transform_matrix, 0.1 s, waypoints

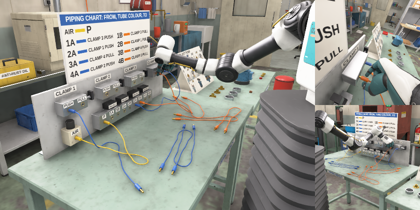R 476 -666 179, 35 -20 -91, -51 -86 -1, 7, tips 15 32 124, 15 63 125, 7 44 66, -10 41 59, -22 40 54. Base. Camera 486 638 528, 0 -92 -38, -100 0 1
matrix: 0.784 -0.511 0.352 0.476 -0.470 -0.859 -0.201 -0.666 0.405 -0.008 -0.914 0.179; gripper: 0.007; thumb: 0.015 0.032 0.124; index: 0.015 0.063 0.125; middle: 0.007 0.044 0.066; ring: -0.010 0.041 0.059; little: -0.022 0.040 0.054
base: 0.000 0.000 0.000

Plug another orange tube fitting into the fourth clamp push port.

matrix: 0.788 -0.504 0.354 0.475 -0.463 -0.864 -0.198 -0.665 0.406 -0.008 -0.914 0.179; gripper: 0.008; thumb: 0.015 0.031 0.124; index: 0.015 0.062 0.125; middle: 0.007 0.044 0.071; ring: -0.010 0.041 0.064; little: -0.021 0.040 0.056
